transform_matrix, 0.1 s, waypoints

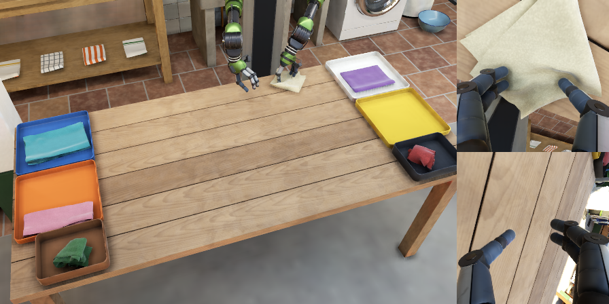R 397 -241 111, 60 37 -71, 60 37 71, 52, tips 0 -35 145, 12 34 147, -12 34 147. L 271 3 19, -1 2 -100, 34 -94 -2, 75, tips 0 48 146, 12 -44 147, -12 -44 147. Base. Camera 1864 -806 1393, -64 20 -74, 30 95 0
right matrix: -0.523 0.604 0.601 0.397 0.852 0.371 0.369 -0.241 0.000 0.706 -0.709 0.111; gripper: 0.052; thumb: 0.000 -0.035 0.145; index: 0.012 0.034 0.147; middle: -0.012 0.034 0.147
left matrix: 0.940 0.340 -0.012 0.271 0.341 -0.940 0.021 0.003 -0.004 -0.023 -1.000 0.019; gripper: 0.075; thumb: 0.000 0.048 0.146; index: 0.012 -0.044 0.147; middle: -0.012 -0.044 0.147
base: 0.000 0.000 0.000

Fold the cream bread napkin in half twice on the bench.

right matrix: -0.522 0.609 0.598 0.398 0.853 0.366 0.372 -0.241 0.008 0.704 -0.710 0.110; middle: -0.012 0.033 0.147
left matrix: 0.887 0.461 -0.010 0.264 0.461 -0.887 0.022 0.004 0.001 -0.024 -1.000 0.017; gripper: 0.039; thumb: 0.000 0.027 0.144; index: 0.012 -0.027 0.145; middle: -0.012 -0.028 0.145
